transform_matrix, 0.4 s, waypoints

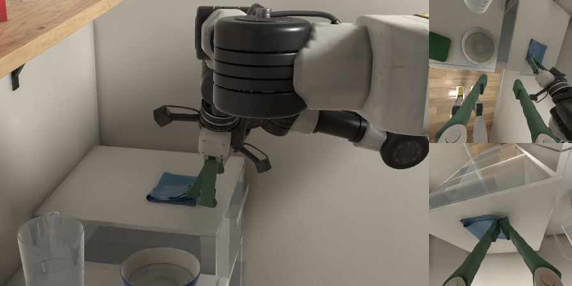R 636 -250 909, 47 -15 -87, 14 99 -10, 3. L 560 -22 1041, 15 -39 -91, 0 -92 39, 64. Camera 351 1103 1582, 17 -91 -38, -98 -18 1
right matrix: -0.874 0.142 0.465 0.636 0.078 0.985 -0.153 -0.250 -0.480 -0.097 -0.872 0.909; gripper: 0.003
left matrix: 0.988 0.003 0.151 0.560 0.062 -0.919 -0.388 -0.022 0.138 0.393 -0.909 1.041; gripper: 0.064

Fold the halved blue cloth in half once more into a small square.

right matrix: -0.873 0.143 0.466 0.649 0.080 0.985 -0.153 -0.250 -0.481 -0.097 -0.872 0.934; gripper: 0.006
left matrix: 0.989 0.003 0.151 0.560 0.062 -0.919 -0.389 -0.022 0.138 0.394 -0.909 1.041
